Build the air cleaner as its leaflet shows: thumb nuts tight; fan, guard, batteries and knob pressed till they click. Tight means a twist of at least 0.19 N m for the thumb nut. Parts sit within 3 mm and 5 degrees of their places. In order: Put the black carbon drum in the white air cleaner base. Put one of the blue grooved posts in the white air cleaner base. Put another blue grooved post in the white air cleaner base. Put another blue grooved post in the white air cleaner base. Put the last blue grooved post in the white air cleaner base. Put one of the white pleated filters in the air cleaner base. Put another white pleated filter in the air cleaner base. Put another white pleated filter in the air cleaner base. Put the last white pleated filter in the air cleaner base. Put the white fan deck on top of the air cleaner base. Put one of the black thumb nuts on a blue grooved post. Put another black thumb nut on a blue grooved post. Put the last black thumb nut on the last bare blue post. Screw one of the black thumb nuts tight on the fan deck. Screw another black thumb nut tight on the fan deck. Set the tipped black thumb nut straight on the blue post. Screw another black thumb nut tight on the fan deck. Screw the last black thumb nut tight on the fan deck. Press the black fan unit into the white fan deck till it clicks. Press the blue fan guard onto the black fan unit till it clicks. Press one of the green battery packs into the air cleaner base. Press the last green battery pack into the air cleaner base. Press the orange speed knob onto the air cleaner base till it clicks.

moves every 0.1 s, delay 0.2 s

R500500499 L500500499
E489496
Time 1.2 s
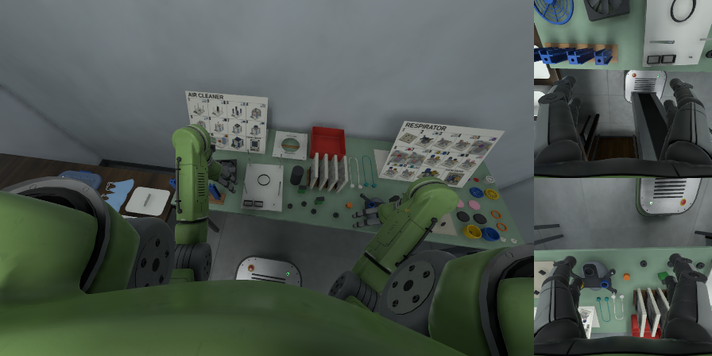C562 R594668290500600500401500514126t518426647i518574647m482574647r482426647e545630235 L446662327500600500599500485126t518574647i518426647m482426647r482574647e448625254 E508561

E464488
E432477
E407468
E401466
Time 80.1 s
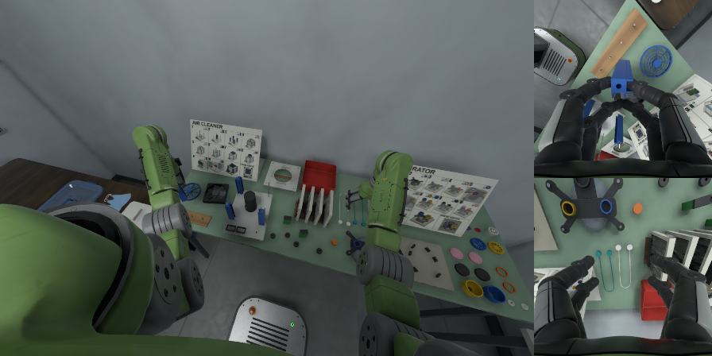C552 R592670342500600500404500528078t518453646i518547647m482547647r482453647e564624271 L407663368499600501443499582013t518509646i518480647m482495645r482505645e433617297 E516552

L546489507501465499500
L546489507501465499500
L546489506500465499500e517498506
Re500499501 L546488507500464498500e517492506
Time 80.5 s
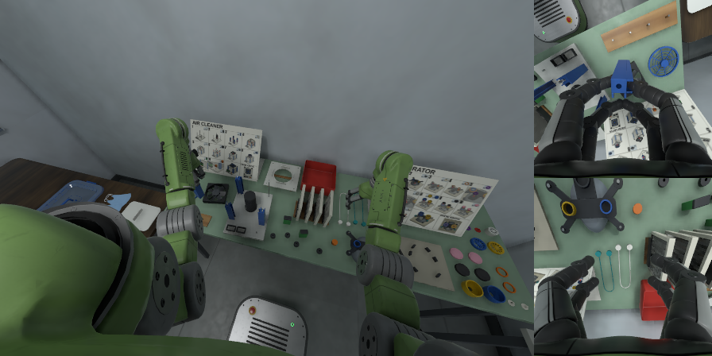C552 R592670342500600500404500528078t518453646i518547647m482547647r482453647e564624271 L424659371499600502414498550013t518509646i518480647m482495645r482505645e441619298 E516552

Re501500501 L545488507501464498500e517491506
Re501502501 L545489507501465499500e517490506
Re501502502 L545489506500465499500e518490508
Re501502502 L545488506500465499500e518489509
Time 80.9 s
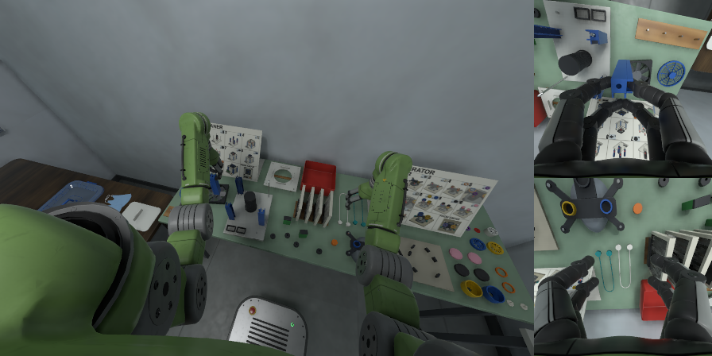C552 R592671342500600500404500528078t518453646i518547647m482547647r482453647e564625271 L445655375499600502400499496013t518509646i518480647m482495645r482505645e448617300 E516552

Re501502502 L546488507501464499500e518489509
L545489507501464499500e518489510
L545488507501464498500e519490511
L545488506501465498500e519491512
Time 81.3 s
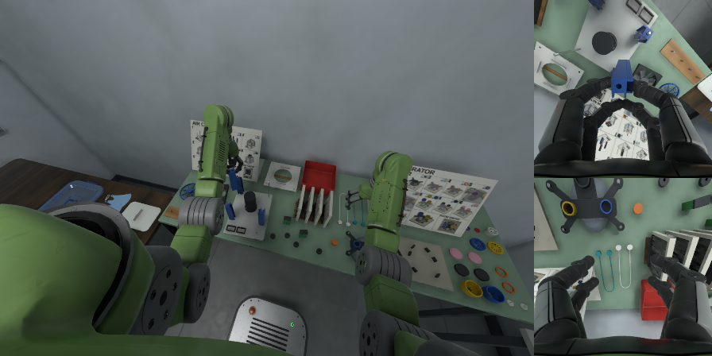C552 R592671342500600500404500528078t518453646i518547647m482547647r482453647e564626271 L464651378499600502415500447013t518509646i518480647m482495645r482505645e455612303 E516552

L545488506501465498500e520491513
L545489506501464498500e521492514
L544489507501465498500e521491514
Re500495502 L540492506501468499500e521494513
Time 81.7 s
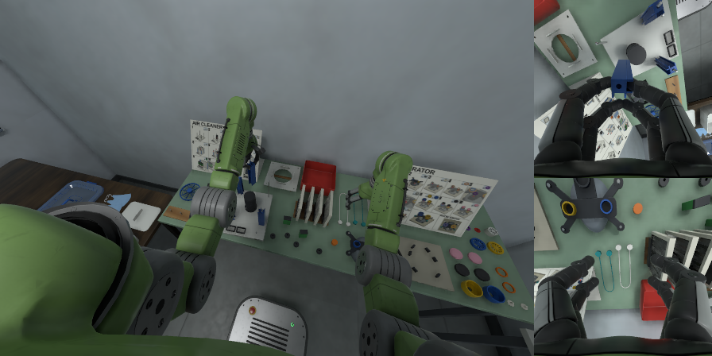C552 R592670342500600500404500528078t518453646i518547647m482547647r482453647e564626272 L480646381499600503446502416013t518509646i518480647m482495645r482505645e464608308 E516552

L528501504501477499500e515500509
L515509501501487499500
L505511499
L501504499501498499500
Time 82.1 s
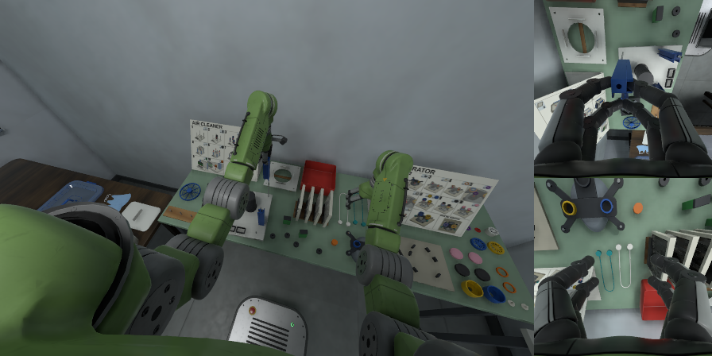C552 R592670342500600500404500528078t518453646i518547647m482547647r482453647e564625271 L493647383499600503478502402013t518509646i518480647m482495645r482505645e470606311 E516552

L499501499
hold
hold
hold
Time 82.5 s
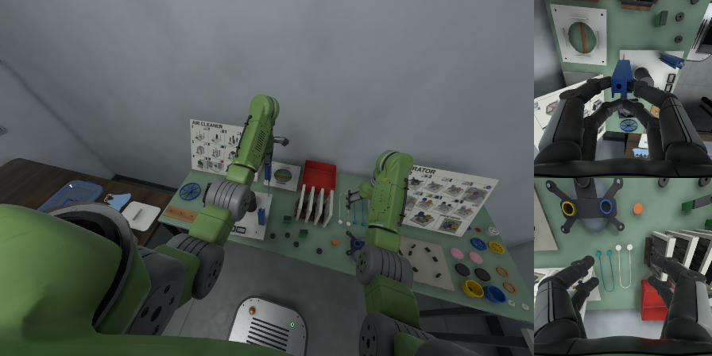C552 R592670342500600500404500528078t518453646i518547647m482547647r482453647e564625271 L493648383500600503479503402013t518509646i518480647m482495645r482505645e470608311 E516552

hold
hold
L498499498
L497499498
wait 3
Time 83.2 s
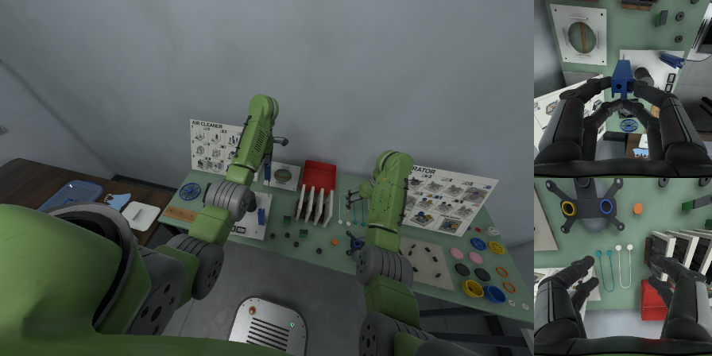C552 R592670342500600500404500528078t518453646i518547647m482547647r482453647e564625271 L493648383500600503479503402013t518509646i518480647m482495645r482505645e470608311 E516552

L500500499
L499501498
L499501498
hold
